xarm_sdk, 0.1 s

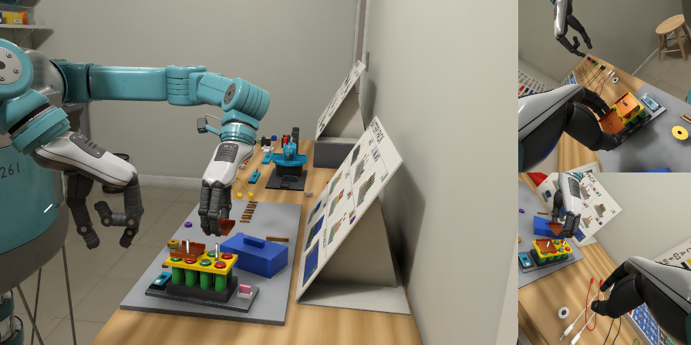R 441 -265 198, 0 0 -100, 97 24 0, 12, tips 15 28 125, 15 66 125, 6 44 74. L 524 -34 132, -1 1 -100, 9 100 1, 44, tips 15 -16 125, 23 -75 125, 6 -75 125. Camera 700 -760 442, -14 95 -28, 99 15 2
right.set_servo_cartesian([440.5, -265.1, 197.6, 179.9, -0.1, 104.0])
right.set_gripper_position(111)
right.move_thumb(15.5, 27.5, 124.8)
right.move_index(14.9, 66.3, 125.4)
right.move_middle(6.2, 43.7, 74.4)
left.set_servo_cartesian([524.1, -34.0, 132.1, 179.5, -0.4, 174.8])
left.set_gripper_position(392)
left.move_thumb(15.1, -16.2, 124.6)
left.move_index(23.5, -75.5, 125.1)
left.move_middle(6.3, -75.5, 125.2)

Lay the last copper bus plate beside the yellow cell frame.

right.set_servo_cartesian([440.2, -265.0, 197.4, 179.9, -0.2, 104.0])
right.set_gripper_position(107)
right.move_thumb(15.6, 27.6, 124.8)
right.move_index(14.8, 66.1, 125.4)
right.move_middle(6.1, 43.8, 74.7)
left.set_servo_cartesian([530.6, -68.0, 132.5, 179.8, 0.2, 174.4])
left.set_gripper_position(262)
left.move_thumb(15.4, -23.3, 123.9)
left.move_index(23.1, -72.1, 124.5)
left.move_middle(6.1, -72.7, 125.2)
